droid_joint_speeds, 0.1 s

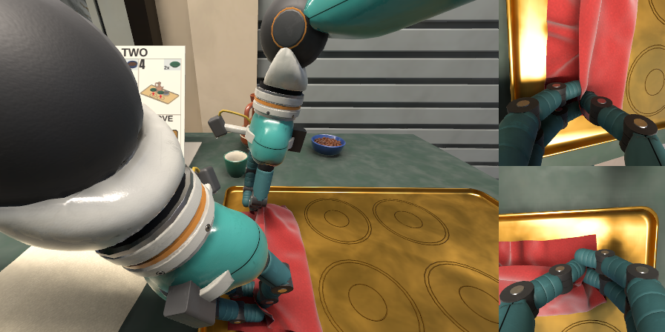R joints 94 36 -94 89 94 -59 72, 460 -8 43, 0 17 -99, 100 -2 0, 0, tips 0 -5 143, 12 1 143, -12 6 146. L joints 69 42 -80 128 -133 67 15, 318 -9 31, 19 -37 -91, -2 -93 37, 0, tips 0 6 147, 12 -6 148, -12 -4 148. Torso joints 481. Base. Head 0 30. Camera 199 0 261, 87 0 -50, 0 -100 0

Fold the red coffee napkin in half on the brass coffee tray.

[-0.07, -0.02, 0.07, -0.05, 0.03, 0.11, -0.08, 1.00, 0.000, 0.000, 0.000, 0.000, 0.000, 0.000, 0.000, 0.000, 0.000, 0.00, 0.00, 0.00, 0.00, 0.00, 0.00, 0.00, 1.00, 0.000, 0.000, 0.000, 0.000, 0.000, 0.000, 0.000, 0.000, 0.000, 0.000, 0.000, 0.000, 0.00, 0.00, 0.00]
